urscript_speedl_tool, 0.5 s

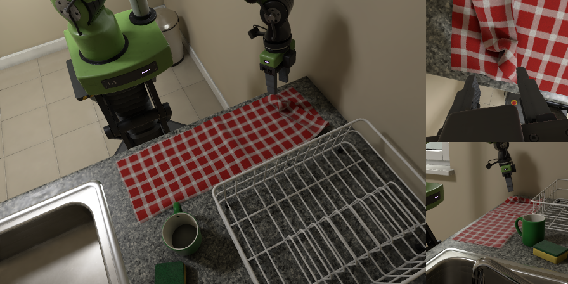R 159 607 539, 15 98 -14, -66 -1 -75, 48. Camera 1598, -4 87 50, 100 5 0

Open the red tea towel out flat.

speedl(in_tool([-0.014, 0.002, 0.007, -0.13, 0.04, 0.66]), a=5)
rq_move(110)
